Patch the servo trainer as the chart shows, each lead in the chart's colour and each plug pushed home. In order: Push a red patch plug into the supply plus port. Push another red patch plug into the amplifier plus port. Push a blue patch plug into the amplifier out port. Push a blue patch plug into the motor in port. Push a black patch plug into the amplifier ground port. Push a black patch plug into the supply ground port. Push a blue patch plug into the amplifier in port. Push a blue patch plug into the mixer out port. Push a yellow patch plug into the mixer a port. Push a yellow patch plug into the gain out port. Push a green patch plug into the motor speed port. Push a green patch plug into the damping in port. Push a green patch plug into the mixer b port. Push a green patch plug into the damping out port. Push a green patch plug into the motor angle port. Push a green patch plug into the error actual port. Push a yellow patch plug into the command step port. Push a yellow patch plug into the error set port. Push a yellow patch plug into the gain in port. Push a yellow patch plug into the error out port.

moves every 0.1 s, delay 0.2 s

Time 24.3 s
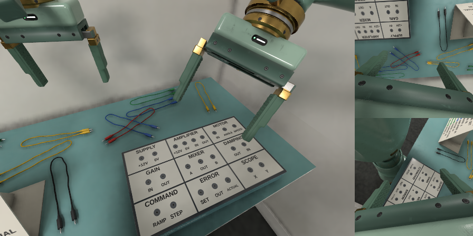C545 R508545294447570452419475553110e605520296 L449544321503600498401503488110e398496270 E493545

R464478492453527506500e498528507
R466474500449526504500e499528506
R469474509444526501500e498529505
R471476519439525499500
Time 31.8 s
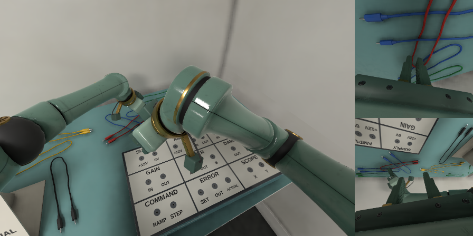C545 R478576311454581536440502420040e562579303 L464626379527592528424503565011e426561295 E493545

L500509499
L499503500
L500501500
hold
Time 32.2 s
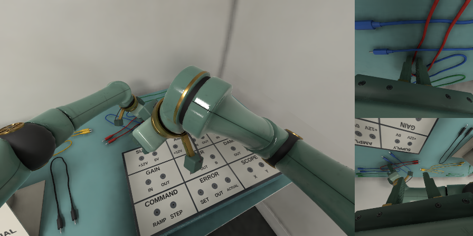C545 R478576311454581536440502420040e562579303 L464631379527592528424502565011e428564294 E493545

hold
L500500500500500500489
hold
hold
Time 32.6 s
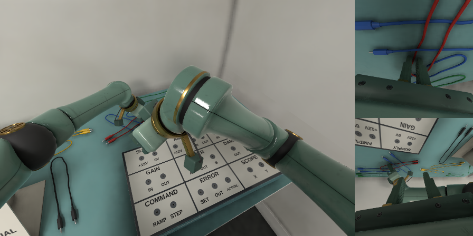C545 R478576311454581536440502420040e562579303 L464631379527592528424502565002e429564294 E493545

hold
hold
hold
L499487498500501501500e490490501
R501499501 L499472497500502502500
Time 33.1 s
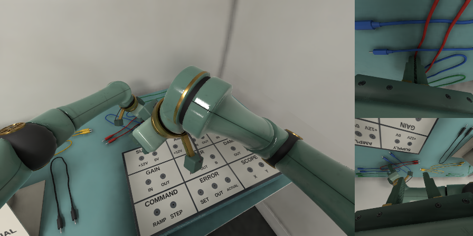C545 R478576311454581536440502420040e562579303 L464631379527592528424502565002e429564294 E493545

R501499501 L500456498500503503500
R502500501 L502448498500504503500
R502500501 L501444497500504504500
R502500501 L498444495500504504500
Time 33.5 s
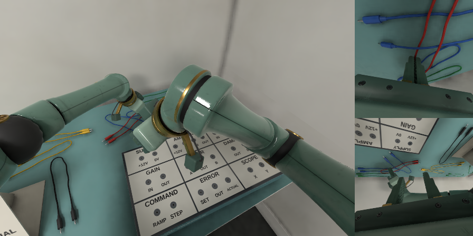C545 R478576312454581536440501420040e562579303 L464618379524593528426499567002e422555295 E493545

R502500502 L498445495500505504500e492468501
R502500502 L500446495501505504500e495467501
R502500502 L502445495501505505500
R502499502 L502444494501506506500
